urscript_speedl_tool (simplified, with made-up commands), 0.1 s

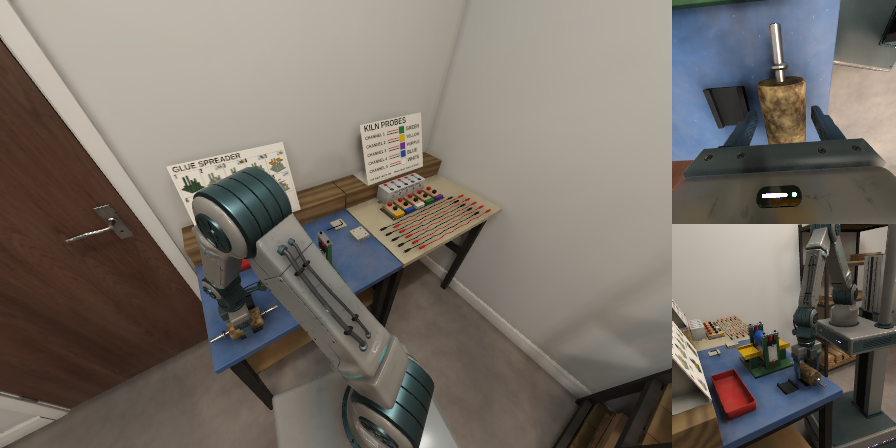R -286 703 328, 0 100 1, 53 1 -85, 77. Base. Camera 1545, 0 66 75, 100 0 0

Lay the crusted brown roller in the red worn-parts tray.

speedl(in_tool([0.002, 0.000, 0.005, 0.00, 0.00, 0.00]), a=5)
rq_move(76)
set_base([0.000, 0.000, 0.00])
